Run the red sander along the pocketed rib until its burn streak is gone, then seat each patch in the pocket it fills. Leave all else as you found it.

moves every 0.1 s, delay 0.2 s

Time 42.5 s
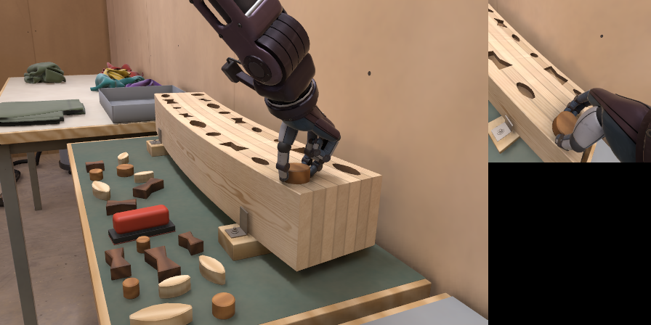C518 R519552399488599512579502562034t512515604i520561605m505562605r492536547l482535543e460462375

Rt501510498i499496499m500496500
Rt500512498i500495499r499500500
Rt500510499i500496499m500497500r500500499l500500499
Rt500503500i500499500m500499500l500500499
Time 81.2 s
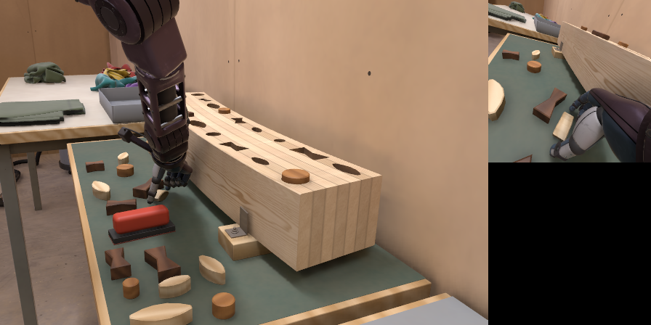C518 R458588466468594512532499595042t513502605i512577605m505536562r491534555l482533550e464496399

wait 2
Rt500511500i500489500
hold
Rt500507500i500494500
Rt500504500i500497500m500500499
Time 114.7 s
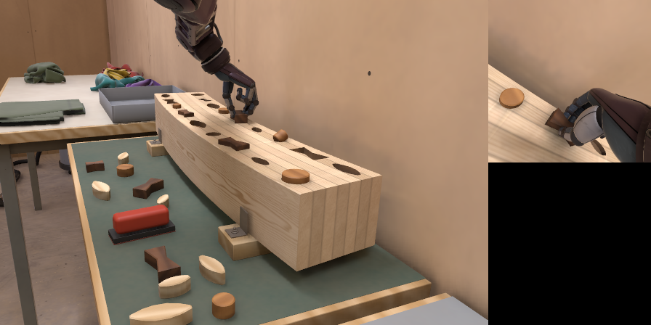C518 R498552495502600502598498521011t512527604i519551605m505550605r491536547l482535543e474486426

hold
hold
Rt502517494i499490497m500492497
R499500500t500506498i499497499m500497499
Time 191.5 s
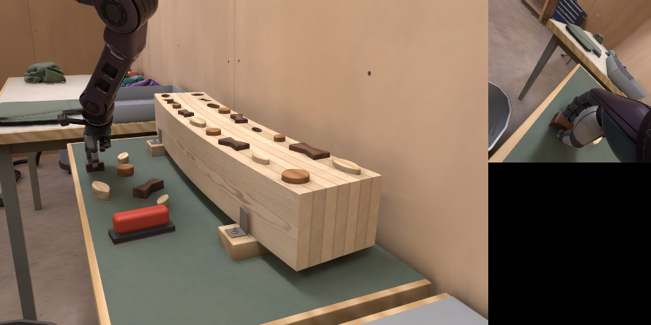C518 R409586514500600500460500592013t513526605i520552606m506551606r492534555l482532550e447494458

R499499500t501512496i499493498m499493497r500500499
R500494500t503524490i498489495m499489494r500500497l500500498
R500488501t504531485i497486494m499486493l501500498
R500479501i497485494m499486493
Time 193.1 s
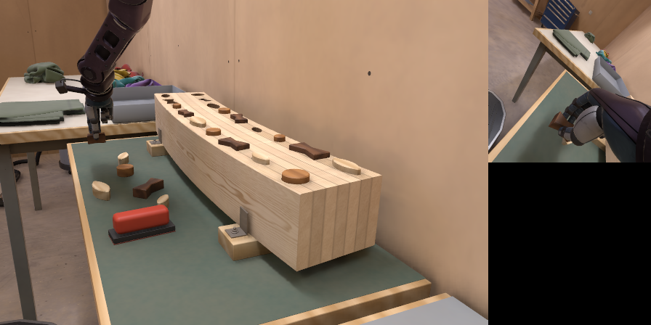C518 R413564516500600500472500596009t513527604i520550605m505549605r492535548l482534543e453479454

R530466524500519500500t503525489
R533470527500519499500t503524490r499501500
R535475529499519499500t503523490e504487509
R536479531500519500500t503522491i498489496m498489495e504489514
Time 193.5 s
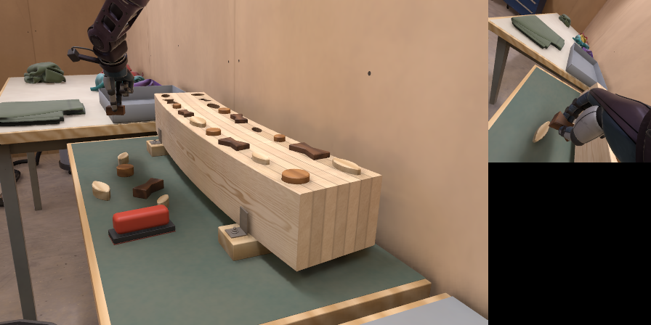C518 R426550525501600500499500600008t513528604i520549605m507549605r492536547l482535543e454472452

R537481532500519500500t502521491i499490496m498490495
R537483531500519499500t502520492
R538486531500519499500t502519493i499491497m498491496
R540489531500519499500
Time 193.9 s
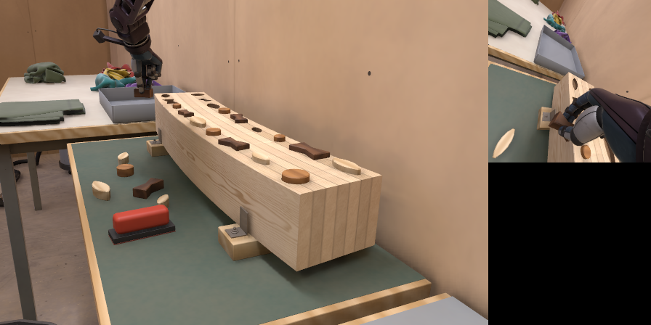C518 R442542537500600499526500596009t513528604i520549605m507549605r491536547l482535543e456469459

R541492531500519499500t502518493i498492497
R541495531500519499500m498491496
R541501532501520499500t502517494e498502533
R539508531501519499500t502519493i498490497
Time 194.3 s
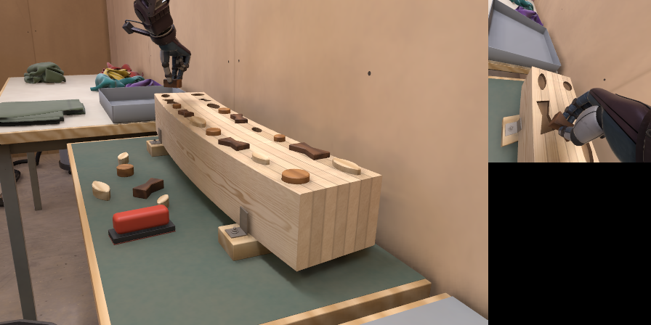C518 R459538550500600499552501586009t513528604i520550605m506549605r491536547l482535543e456469469

R532514526500517499500t502521492i498489496m500490495
R523518519500514499500t502522491
R513519511500509499500
R505516505501505499500t502521492
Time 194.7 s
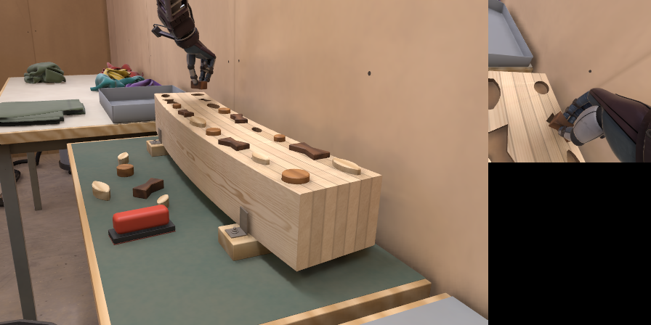C518 R474545561500600499572501569009t513528604i519550605m506549605r491536547l482535543e454472483

R500510501
R499505500t502520492i499490496
hold
R498500500t502519493m498491496
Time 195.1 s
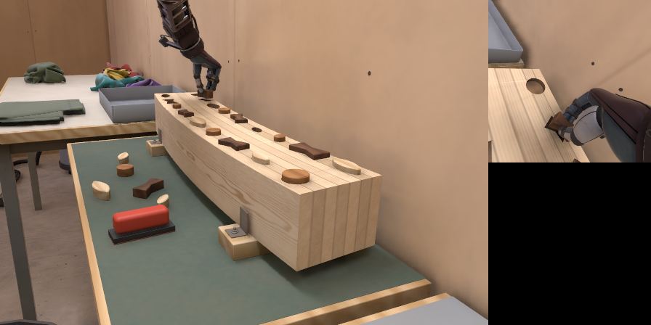C518 R475549562500600500574500567009t513528604i520549605m506549605r491536547l482535543e452475486

hold
hold
hold
hold
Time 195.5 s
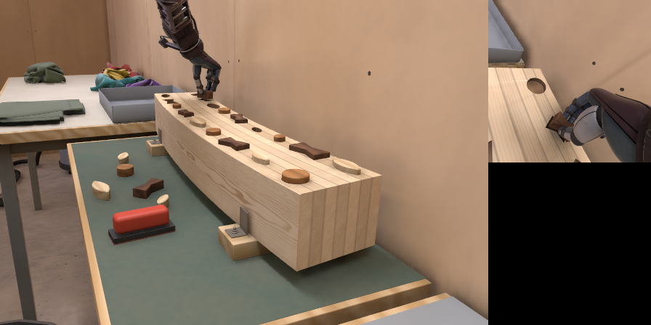C518 R474549562501600500574500567009t513527604i520549605m504549605r491536547l482535543e452476486

R499499499t502520492
hold
hold
R498499499t502521491m500490495
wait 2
R498501500502498498500t502522491i498489496
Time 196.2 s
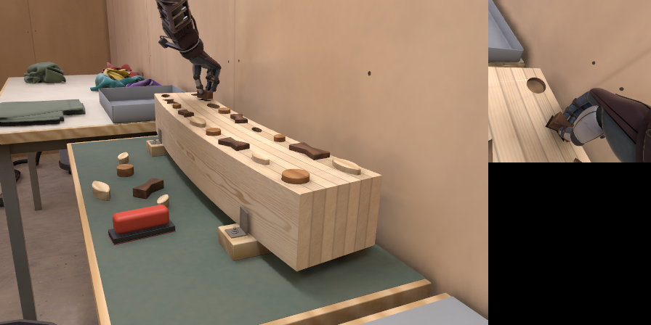C518 R474549561501600500574500567009t513528604i520550605m505549605r491536547l482535543e453476485

R497503500504497497500t502523490m500489494
R497505500i498488495
R498506500501499500500
R499506500t502523491
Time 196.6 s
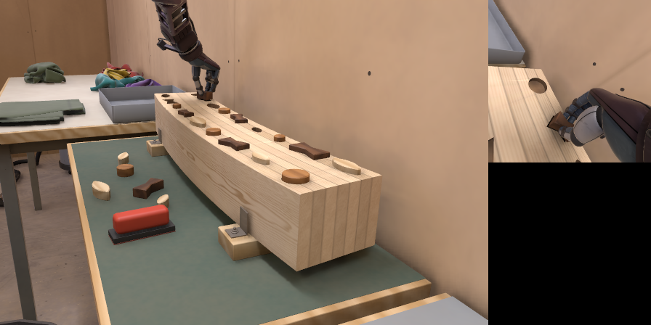C518 R474550562503600503572496569009t513528604i519549605m506549605r491536547l482535543e452477484

R498507500
R498506500
hold
hold
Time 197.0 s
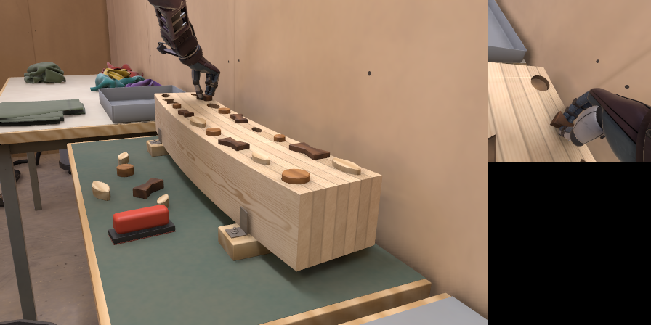C518 R474552562503600503572496569009t513528604i520549605m507549605r491536547l482535543e452478485

Rt501517494i499492497m498492497
R499500499t500506498i500497499m499497499
R499499499t500499500i500501500m500501500
R499496500t500497500i500503500m501503499
R498492500t500495500i500505500m501505499
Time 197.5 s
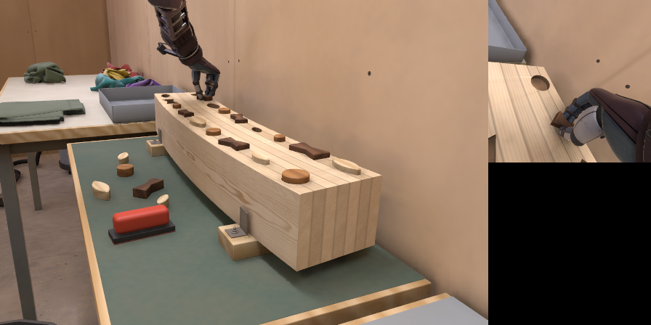C518 R474552562503600503572496569011t513527604i520551605m506550605r491536547l482535543e452478485

R498489500t500492500i500509500m500510500r500498502l500500502
R496489498499500500500i500507500m499508500r500499503l500499503
R494491496t500496500i500504500m498504500r500498506l501498505
R491494494498500501500t500499500m499501500l500499503
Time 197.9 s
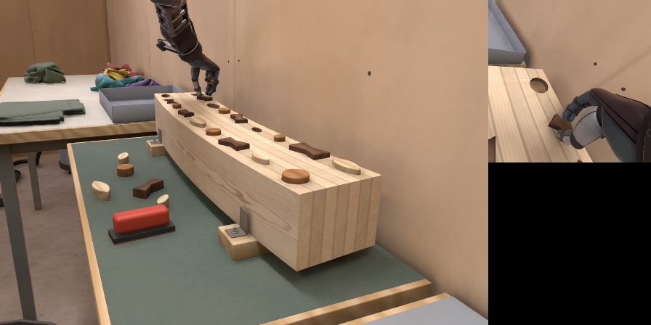C518 R474549561503600503572496569026t513520604i520558605m507559605r491535549l482534544e453476484

R490497493497500502500r500500503l500500503
R492502495r500500502l500500502
R496505497
R498506499m499500500r500500502
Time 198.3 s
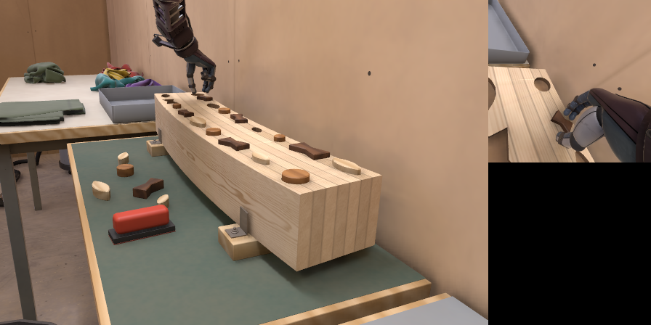C518 R470548559501600500572500569028t513519604i520559605m506560605r491534554l482533549e453475482

R500505499l501500501
R499503500
hold
hold
